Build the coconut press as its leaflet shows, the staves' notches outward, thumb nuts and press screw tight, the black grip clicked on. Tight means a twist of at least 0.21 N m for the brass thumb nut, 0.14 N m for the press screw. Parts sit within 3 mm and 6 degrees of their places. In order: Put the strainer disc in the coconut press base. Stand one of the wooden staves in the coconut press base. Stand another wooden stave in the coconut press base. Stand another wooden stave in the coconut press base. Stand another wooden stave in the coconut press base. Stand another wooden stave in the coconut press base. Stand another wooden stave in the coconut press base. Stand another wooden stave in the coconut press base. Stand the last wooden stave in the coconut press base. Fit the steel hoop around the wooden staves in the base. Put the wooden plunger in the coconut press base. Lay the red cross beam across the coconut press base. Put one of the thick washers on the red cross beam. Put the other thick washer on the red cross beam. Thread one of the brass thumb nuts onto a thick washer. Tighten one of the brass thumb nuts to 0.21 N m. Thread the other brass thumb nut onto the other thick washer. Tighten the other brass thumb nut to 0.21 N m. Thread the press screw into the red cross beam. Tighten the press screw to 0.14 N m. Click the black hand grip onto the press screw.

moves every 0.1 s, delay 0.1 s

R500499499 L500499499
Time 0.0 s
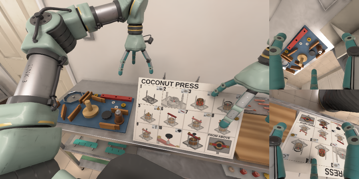C537 R576558302500600500409500542142t500418647i571541647m429541647e622523253 L500551364500600500591500458142t500582647i571459647m429459647e439510333 E524536

R500497499 L500497499
R500493499e499494501 L500493499e503495501
R499486499e500487501 L499485498e503488501
R499478499e499480502 L499478498e502480501
R499471498e499475501 L499471498e503475500
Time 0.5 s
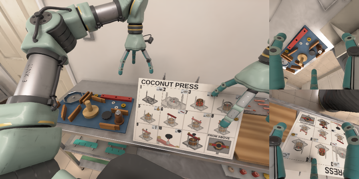C537 R576558302500600500409500542142t500418647i571541647m429541647e621521253 L500551364500600500591500458142t500582647i571459647m429459647e439509333 E524536

R499469498e498472501 L500469499e504473500
R500469499e499472501 L500469499e505472500
R500470499e499472501 L500470499e504473500
R500473499e500475501 L500473498e503475501
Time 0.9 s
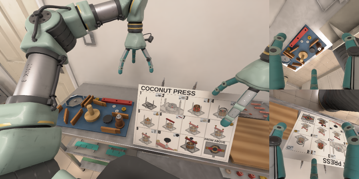C537 R576557302500600500409500542142t500418647i571541647m429541647e621521253 L500550364500600500591500458142t500582647i571459647m429459647e440508332 E524536

R499474499e500475501 L500474498e503476501
R499475498e500476502 L499474498e503476501
R500473498e500475501 L499473499e503475501
R500473498e500475502 L499473499e503475501
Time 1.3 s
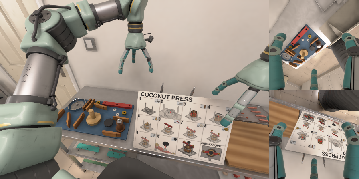C537 R576557302500600500409500542142t500418647i571541647m429541647e621522253 L500550364500600500591500458142t500582647i571459647m429459647e440509332 E524536

R500473499e500475502 L499473499e503475501
R499473499e499475502 L500473498e503475501
R499474499e499475502 L500474498e503476502
R499473499e499474501 L500473498e503475501
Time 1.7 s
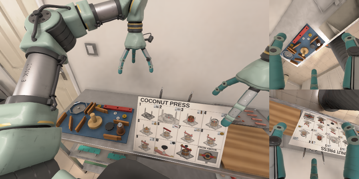C537 R576557302500600500409500542142t500418647i571541647m429541647e621521253 L500550364500600500591500458142t500582647i571459647m429459647e440508332 E524536

R500475499e500476502 L499475499e503476502
R500479499e501479502 L499479499e502479503
R500486498e501487502 L499486499e502486504
hold
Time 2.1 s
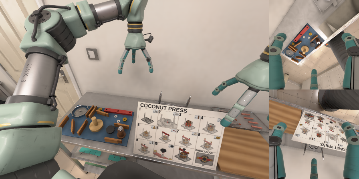C537 R576558302500600500409500542142t500418647i571541647m429541647e621522253 L500551364500600500591500458142t500582647i571459647m429459647e439509333 E524536

hold
hold
R499498499
L500497498
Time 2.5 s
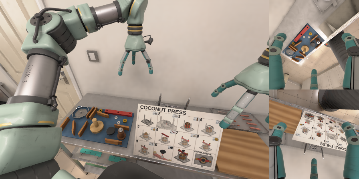C537 R577559302500600500409500542142t500418647i571541647m429541647e622523253 L500552364500600500591500458142t500582647i571459647m429459647e439510333 E524536

hold
B502497496
B509488484
B518475467
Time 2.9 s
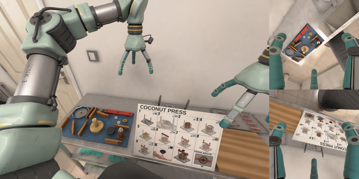C537 R577558302500600500409500542142t500418647i571541647m429541647e624523254 L500551364501600500591499458142t500582647i571459647m429459647e442510333 E525536

B525465454
B527462450
B524468457
B515480474
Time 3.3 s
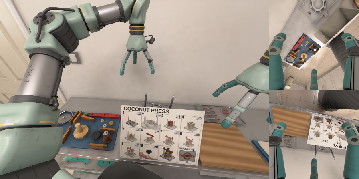C537 R578559302499600500410500543142t500418647i571541647m429541647e624523251 L502552364499600500591500457142t500582647i571459647m429459647e444510334 E525536

hold
hold
hold
hold
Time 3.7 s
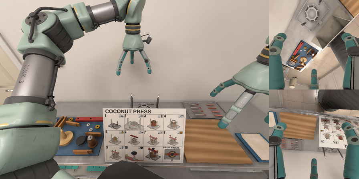C537 R574558301500600500409500542142t500418647i571541647m429541647e619522254 L497551364500600500591500458142t500582647i571459647m429459647e435510332 E524536

hold
hold
hold
hold
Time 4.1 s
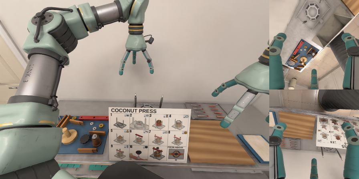C537 R577559302499600500410499543142t500418647i571541647m429541647e620523253 L501552364499600500591501458142t500582647i571459647m429459647e439510333 E524536

hold
hold
hold
hold
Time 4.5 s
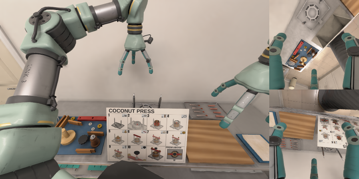C537 R576558301500600500409500542142t500418647i571541647m429541647e622523253 L500551364500600500591500458142t500582647i571459647m429459647e439510333 E524536

R507508513502493504500t500508500i493496500m507496500 L484510499500499500500t500492500i493504500m507504500
R512516527504485508500t500512500i490494500m510494500 L465519497t500488500i489506500m511506500
R515524542507476512500t500511500i490495500m509495500 L443527496500498500500t500489500i490506500m510506500
R514527551510471513500t500508499i491495499m509495499 L434529496500497500500t500492500i491505500m509505500
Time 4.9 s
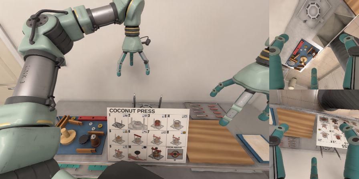C537 R578562307494600502406494533128t500428647i562536647m438536647e622528255 L492555364500600500591500458128t500572647i562464647m438464647e428514333 E524536

R514530556513469514500t500506500i491495500m509495500 L429531497500497500500t500494500i490506500m510506500
R515532559515468514500t500505500i491494500m509495500 L429532497500497500500t500495500i490506500m509506500
R517533559517469513500t500506500i490494500m510494500 L431532497t500494500i491505500m509505500
R519534559518469512500t500507500i490494500m510494500 L431532497500498501500t500493500i490506500m510505500
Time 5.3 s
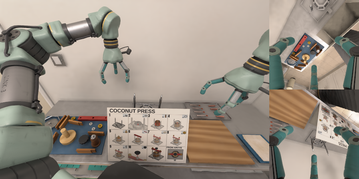C537 R584572327475596510403475494106t500436647i551530647m448530647e623540260 L469567364500600500592500462105t500564647i551471647m449471647e407524328 E525536

R520535558520470511500t500508500i490494500m510494500 L432532495500497501500t500492500i490506500m510505500
R520534556521471511500t500508500i490494500m510494500 L432532494t500492500i490506500m510506500
R517530551520475509500t500508500i490494500m510494500 L433532494500497500500t500492500i490506500m510506500
R514523543518479508500t500508500i489494500m510494500 L433533494500497500500t500492500i490506500m510506500
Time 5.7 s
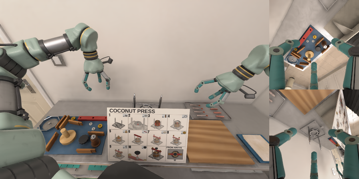C537 R591586350455587520419469451077t500447647i538521647m462522647e617550269 L442580363500600500594500465077t500553647i538478647m462478647e388535318 E524536

R508514527512487505500t500508500i489494500m511494500 L433534495500497500500t500492500i489506500m511506500
Rt500512500i489494500m511494500 L432535496500497501500t500489500i489506500m511507500
Rt500512500i495497500m506497500 L431534496t500488500i495503500m506504500
Rt500512500i495497500m505497500 L432533496500497501500t500487500i495503500m505503500
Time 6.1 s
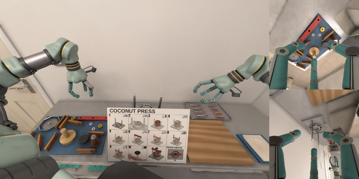C537 R593590357448583523427471438053t500458647i526515647m473516647e613552274 L421591362500600500595500468053t500542647i526485647m473485647e376548306 E524536

Rt500512500m504498500 L432533496t500487500m503502500
Rt500503499i495497498m505497498 L432533497500497501500t500496499i494504498m506504498
Rt500511496i484491493m516491493 L432533497500497501500t500489496i484509493m516509493
Rt500502499i498499499m502499499 L433532497t500496499i496502499m504502499
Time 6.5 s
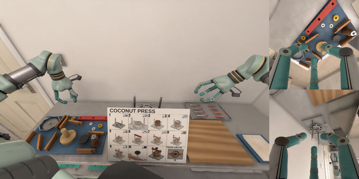C537 R593589358449583523426471439037t500470646i521512646m479512646e613552275 L397603362500600500596500471036t500530646i521488646m479488646e370558297 E524536

Rt500510498i491495497m509495497 L434532495500497500500t500490498i492505497m508504497
Rt500498502i508505503m492504503 L434532494t500502501i506497502m494496502e495514485
Rt500501500i499500500m501500500 L434532493501497501500t500503502i508495503m492495503e496509490
Rt500497502i508504503m492504503 L434531494501498501500t500504502e499506496
